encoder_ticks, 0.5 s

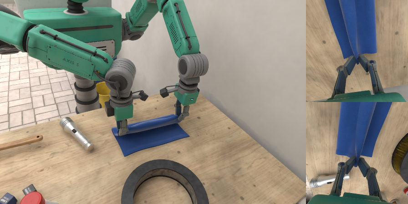R joints 118 1 55 71 -50 -72 -29, 562 -16 971, -1 0 -100, 99 -12 -1, 7. L joints 136 -5 6 80 -1 -55 -89, 592 215 970, 0 0 -100, -99 12 0, 8. Torso joints 268. Base. Camera 965 -190 1450, -64 46 -62, 52 85 10
3395,2056,2677,2853,1484,1228,1717,7,3592,1993,2115,2962,2038,1421,1040,8,268,0,0,2048

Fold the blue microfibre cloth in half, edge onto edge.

3338,2046,2661,2818,1452,1261,1709,29,3517,1988,2112,2910,2030,1443,1039,29,268,0,0,2048
